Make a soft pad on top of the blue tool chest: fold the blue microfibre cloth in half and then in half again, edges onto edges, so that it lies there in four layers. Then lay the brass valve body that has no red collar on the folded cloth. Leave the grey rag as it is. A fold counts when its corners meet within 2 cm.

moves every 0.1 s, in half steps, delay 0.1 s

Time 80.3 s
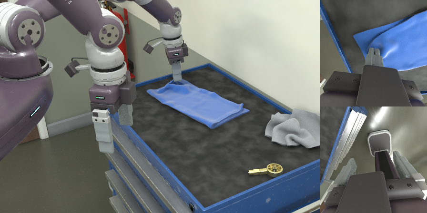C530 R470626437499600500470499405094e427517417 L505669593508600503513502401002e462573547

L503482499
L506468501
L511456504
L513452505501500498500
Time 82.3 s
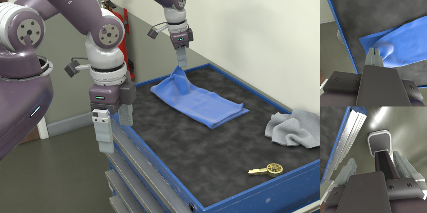C530 R470626437499600500470499405094e427517417 L510657594509599505513504401002e463567546

hold
hold
hold
hold
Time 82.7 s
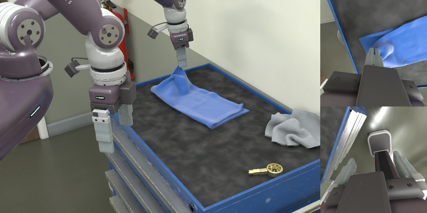C530 R470626437499600500470499405094e427517417 L510657594509599505513504401002e463567546

hold
hold
hold
hold
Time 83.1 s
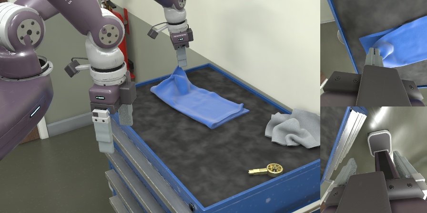C530 R470626437499600500470499405094e427517417 L510657594509599505513504401002e463567546

hold
hold
hold
hold
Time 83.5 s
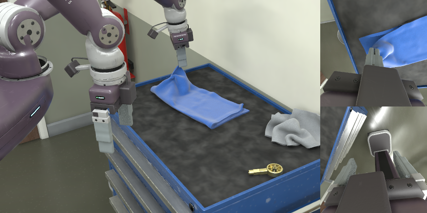C530 R470626437499600500470499405094e427517417 L510657594509599505513504401002e463567546

hold
hold
hold
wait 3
L502518508503500499500
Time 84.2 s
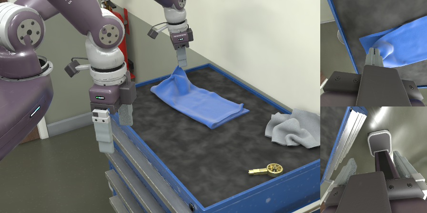C530 R470626437499600500470499405094e427517417 L510657594509599505513504401002e463567546

L507538520507500499500
L509554525510498499500
L510558524511498497500
L507554517509500496500
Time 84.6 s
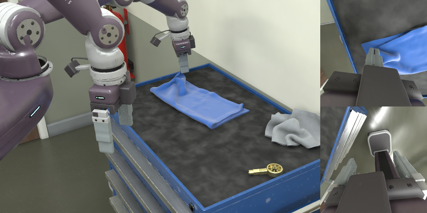C530 R470626437499600500470499405094e427517417 L512666599509599509514508401002e464576547

L503544511507500495521
L500522509
L498502508502500496512
L495490509501500498500
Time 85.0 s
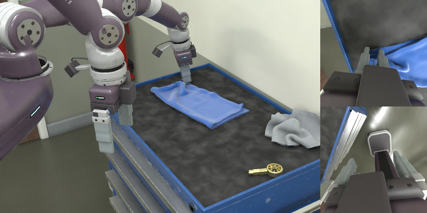C530 R470626437499600500470499405094e427517417 L513673602511599513514511402026e464587547

L495486509500498500506
L494474503496488503500
Re501500503 L491464495493476505508e504484505
L481470481490468506500e506464506
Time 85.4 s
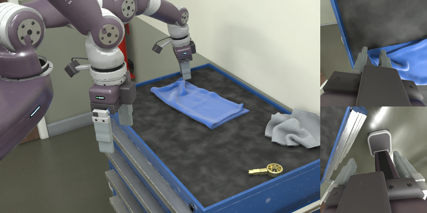C530 R470626437499600500470499405094e427517417 L512670603510599512520510403040e464588548

Re502500501 L469488465488464505508e502456501
L463498459488464505500
L459504455489464508506
L462504457489466508500
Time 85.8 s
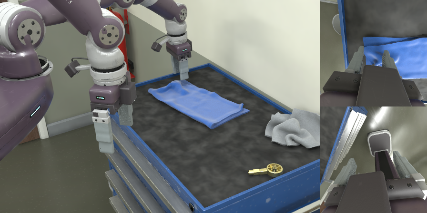C530 R470626437499600500470499405094e427516418 L507668597504600505545503411054e464578548

L468504462490472506500
L479502475494484503500
L491498491497494501500
hold
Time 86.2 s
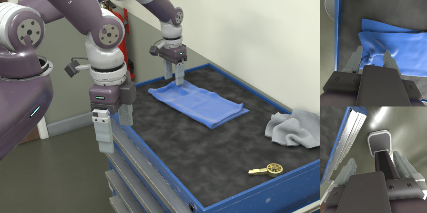C530 R470626437499600500470499405094e427516418 L502669590500600500559500419054e464572548

hold
hold
hold
L495498497500500500476
L493500496
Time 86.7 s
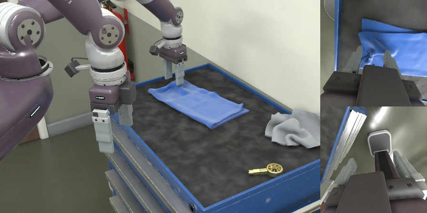C530 R470626437499600500470499405094e427516418 L502669591500600500559500420053e464572548

L489500494
L488500493
L488502493
L488502493
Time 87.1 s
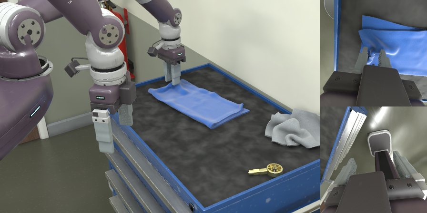C530 R470626437499600500470499405094e427516418 L500670590500600500559500420030e463571548

L488502493500500500493
L489504494
L490506493
L492506493
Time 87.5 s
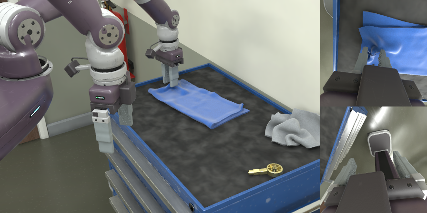C530 R470626437499600500470499405094e427516418 L498671589500600500559500420030e463570548

L491506495
L491508495
L493508496
L496508498
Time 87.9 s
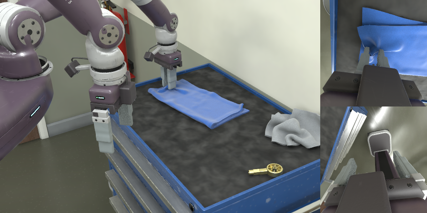C530 R470626437499600500470499405094e427516418 L497673588500600500559500420023e463570548

L496508498
L496510498
L496510498
L496512498
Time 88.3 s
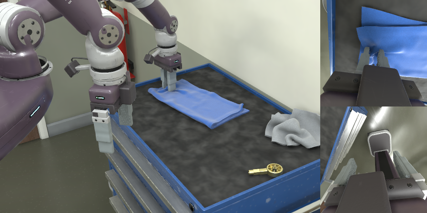C530 R470626437499600500470499405094e427516418 L497675588500600500559500420023e463572548

L496514498
L496518498
L496522498
L500500500500500500500
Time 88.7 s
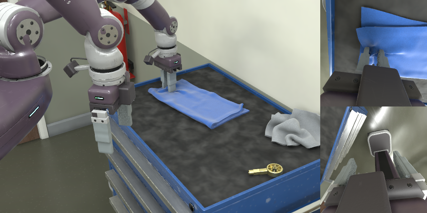C530 R469626437499600500470500405094e427516418 L497676588500600500559500419023e463574548

L498498499
L498504499
hold
hold
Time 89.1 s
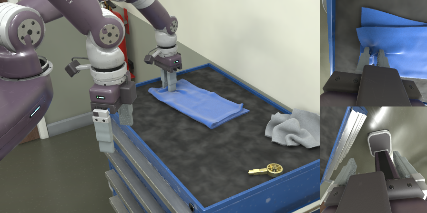C530 R470626438499600500470499405094e427517418 L497676588500600500559500419023e463573548

hold
L494504499499500502505
L493504501499500502511
L493504501
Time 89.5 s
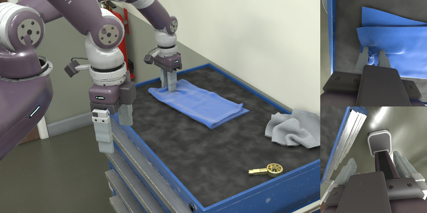C530 R470626437499600500470499405094e427516418 L497676588500600500559500419034e463573548

L493502501500500500505
L492502502
L492504502500500500506
L493504505
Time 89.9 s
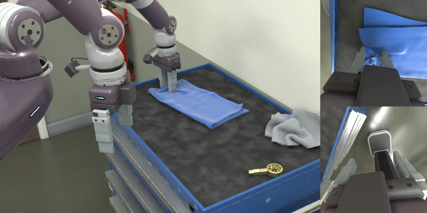C530 R470626437499600500470499405094e427516418 L496676589500600500559500420045e462573549

L493504505500500500505
L491504504
L492504502502500501505
L492504502
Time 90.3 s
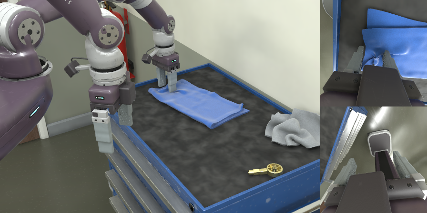C530 R470626437499600500470499405094e427516418 L495676590501600499559499420055e461574550

L492504502
hold
hold
L496504500
hold
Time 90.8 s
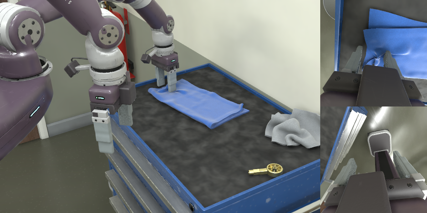C530 R470626437499600500470499405094e427517418 L495676591501600500559499420055e461574550

L496502500501502503497
L496490500
L497478496501502503485
L500476479499508502500
L504484463498512499497
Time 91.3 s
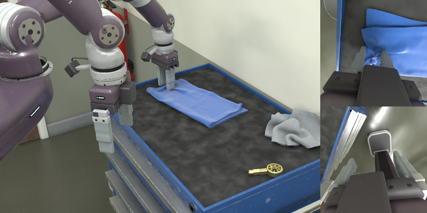C530 R470626437499600500470499405094e427517418 L495674591500600500559500419038e461572550

L501500469500510500500
L500508488
L498508499
hold
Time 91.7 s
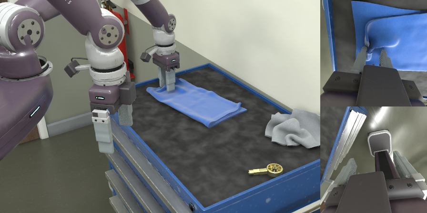C530 R470626437499600500470499405094e427516418 L495674586500600499553500415035e462569548

hold
L497498496498500499504
hold
L496498498500500500500
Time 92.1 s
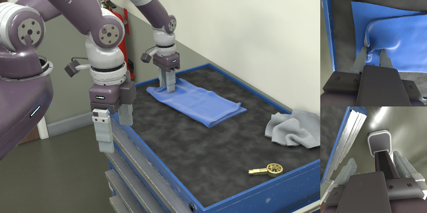C530 R470626437499600500470499405094e427516418 L496674586500600499553499415035e462570548

L496498498500500500497
L498498499
L498500499501498498500
L498502499
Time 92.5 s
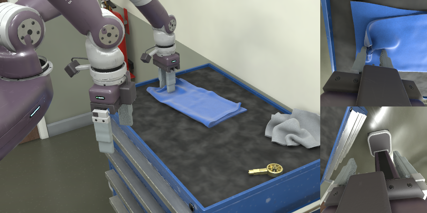C530 R470626437499600500470499405094e427516418 L496674586500600498553499415036e462570548

L498506499
L498510499
L498510499
L496512498
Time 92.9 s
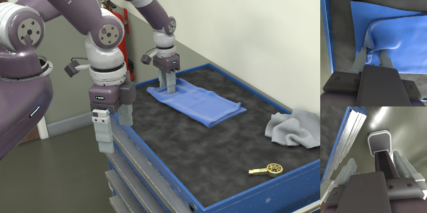C530 R470626437499600500470499405094e427516418 L496676586500600499554499416036e462571548

L496516498
L496518498
L496522498
L498500499
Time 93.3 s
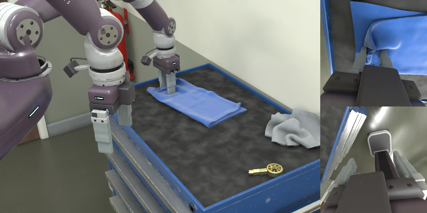C530 R469626437499600500470500405094e427517418 L496676586501600500554499416036e462572548

hold
hold
hold
hold
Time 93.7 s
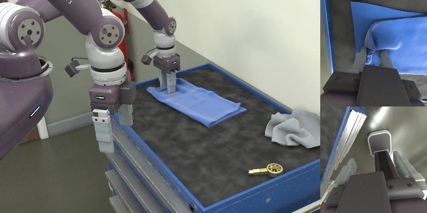C530 R470626437499600500470499405094e427517418 L496676587500600499554499416036e462571548

hold
L496506495502500501500
L496510495504500502500
L496512495505500503500
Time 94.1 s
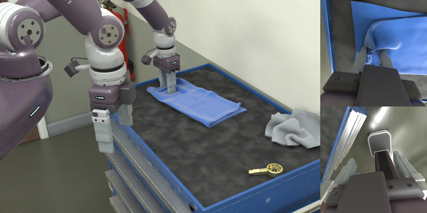C530 R470626437499600500470499405094e427516418 L496676587500600500554500416036e463571548

L496514495504500505500
L496514495504500505500
hold
L496516495
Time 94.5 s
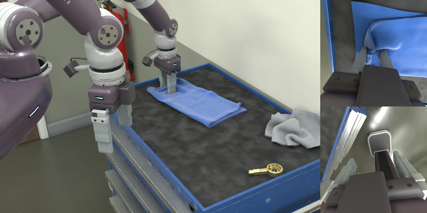C530 R469626437499600500470500405094e427516418 L496676587498600504554505416036e464571547

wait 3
L496514495
hold
hold
L496516495499500502504
L495516497
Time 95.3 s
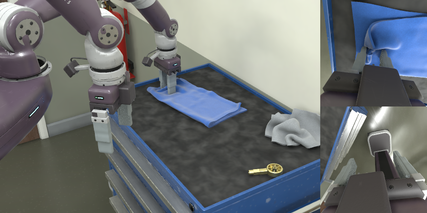C530 R469626437499600500470499405094e427517418 L496676587498600504554505416036e464571547

L494516499497500501505
L493516501
L491516500500500500504
L491516500500500500500
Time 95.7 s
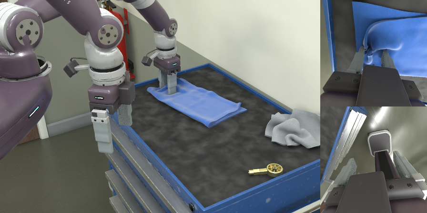C530 R469626437499600500470499405094e427517418 L496676587499600503553503416044e463572547

L491516500499500502504
L490516501
L491518500501500503504
L490518501
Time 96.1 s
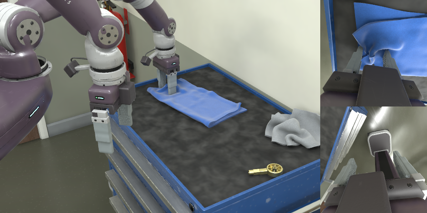C530 R469626437499600500470499405094e427517418 L495676588500600502553501415052e462572548

L491516500501500503500
hold
hold
hold
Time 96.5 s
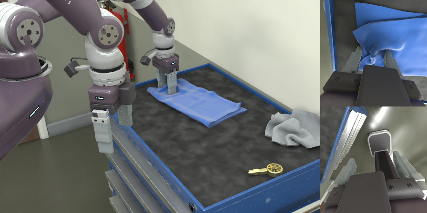C530 R470626437499600500470499405094e427517418 L495676588501600501553500415056e462573549

L496500500502500501500
L496498500504498502500
L502488505507496499500
L509472509508492493500
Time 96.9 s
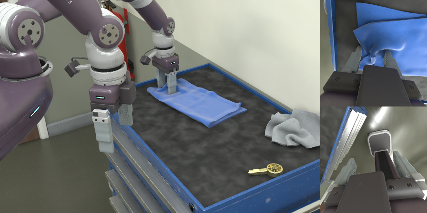C530 R470626438499600500470499405094e427517418 L495676588501600501554501416056e462572549

L517470514510490490500
L519476515508492489500
L513486509
L504494505502498496500
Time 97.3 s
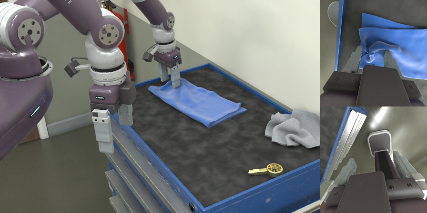C530 R470626437499600500470499405094e427516417 L499671591507599507559502419056e461567548

hold
hold
hold
L504492500505512491480
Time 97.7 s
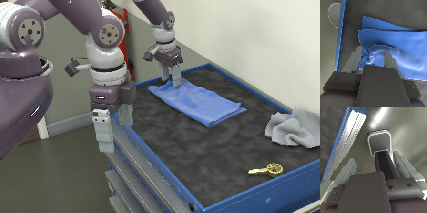C530 R470626437499600500470499405094e427516418 L499671592508599508560501420056e461567548

L511490504509522484478
L507500504507516488500
L502512501
L498510499
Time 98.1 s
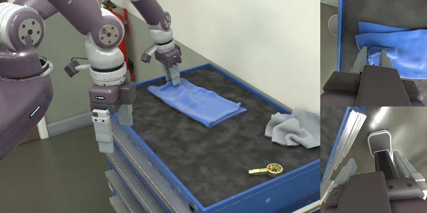C530 R470626437499600500470499405094e427516418 L501671593516598511551501414034e460565548

L498502499
hold
hold
L496498498
L496502498
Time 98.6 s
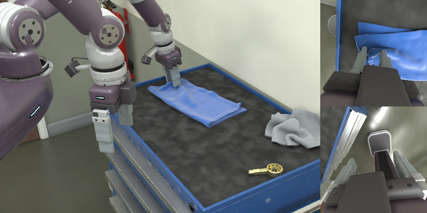C530 R470626437499600500470499405094e427516418 L501672593517598511551501414034e460567548

L498508499499500497500
L498510499
L496510498
L498508499
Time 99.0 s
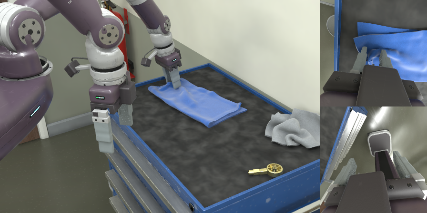C530 R470626437499600500470499405094e427516418 L501674593518598510551500414034e460568549

L498508499
L496510498
L496512498
L496516498
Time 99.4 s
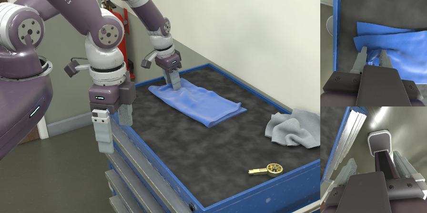C530 R470626437499600500470499405094e427516418 L502676593518598510551500414034e460570549

L497520496
L497524496
L498500499
hold
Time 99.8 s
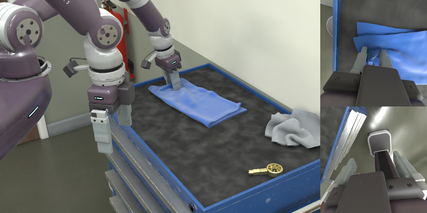C530 R469626437499600500470500405094e428517418 L502676593518598511551500414034e460571549

hold
hold
hold
hold
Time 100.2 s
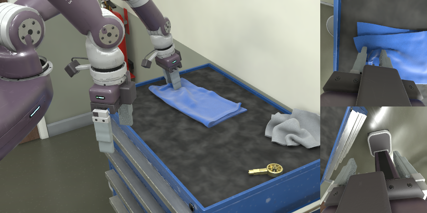C530 R470626437499600500470499405094e427517418 L502675593518598510551500414034e460570549

L497506496498500499500
L497512496493500496500
L497516496490500497500
L498518495
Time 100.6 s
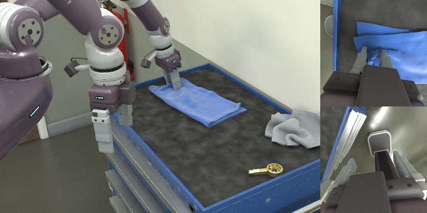C530 R469626437499600500470500405094e427516418 L502676593519598508551497414034e460571550

L500522496
L500522496498500499500
L500524496
hold
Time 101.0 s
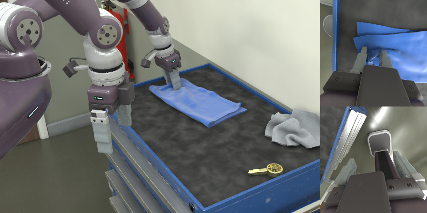C530 R469626437499600500470500405094e428517418 L502676593520598508551496414034e460572550

hold
L500526496
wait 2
L500524496497500501500
L500526496499500502500
L500526496502500501500
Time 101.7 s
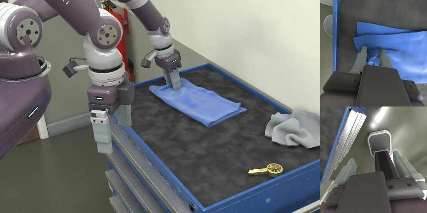C530 R469626437499600500470500405094e428517418 L502676593519598508551497414034e460572550

L500526496500500500500
hold
hold
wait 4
L500528496497500501503
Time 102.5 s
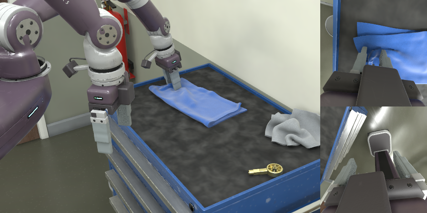C530 R469626437499600500470500405094e428517418 L502676593519598509551499414034e460572550

L501528498
L498530499498500499504
hold
L497532501497500501505
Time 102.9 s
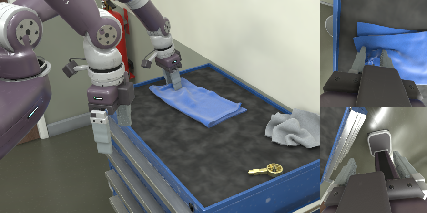C530 R469626436499600500470500405094e427517418 L502676593519598510551499414038e460572550

hold
L496534503497500501505
hold
L495534504498502499506
